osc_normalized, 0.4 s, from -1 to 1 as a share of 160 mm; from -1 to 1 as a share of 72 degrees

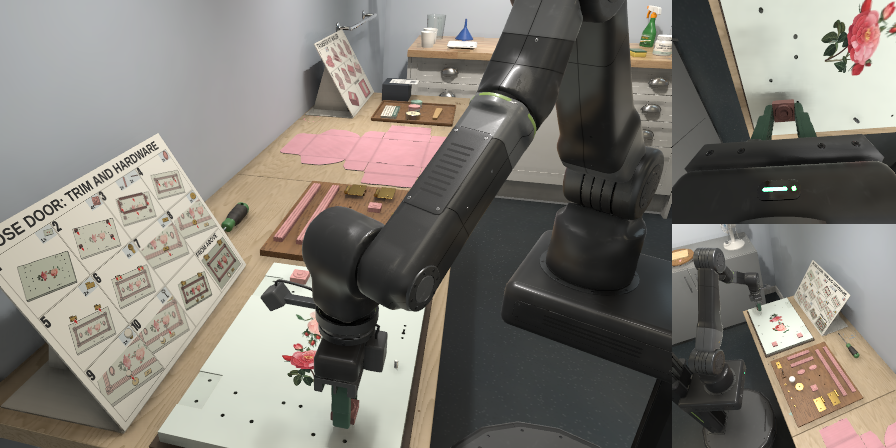R 234 530 49, 1 -1 -100, 35 -94 1, 29. Base. Camera -24 922 545, 51 -73 -46, -82 -57 0

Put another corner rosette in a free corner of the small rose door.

[-0.059, 0.084, -0.076, 0.000, 0.000, 0.000, 1.00, 0.000, 0.000, 0.000]
